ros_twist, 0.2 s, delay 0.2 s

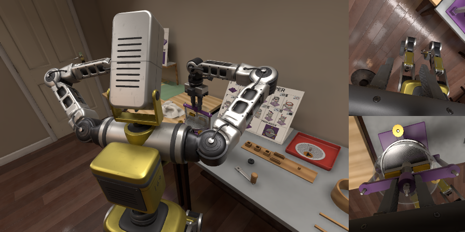R 408 -97 262, 0 0 -100, -49 -87 0, 29. L 246 174 323, 0 0 -100, -4 -100 0, 48. Base. Camera -339 -269 704, 78 31 -54, 31 -95 -10

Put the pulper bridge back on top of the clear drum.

right_twist: {linear: {x: 0.000, y: 0.000, z: 0.002}, angular: {x: 0.00, y: 0.00, z: 0.00}}
right_gripper: {position: 0.048}
left_twist: {linear: {x: 0.000, y: 0.000, z: 0.000}, angular: {x: 0.00, y: 0.00, z: 0.00}}
left_gripper: {position: 0.048}
cmd_vel: {linear: {x: 0.000, y: 0.000}, angular: {z: 0.00}}
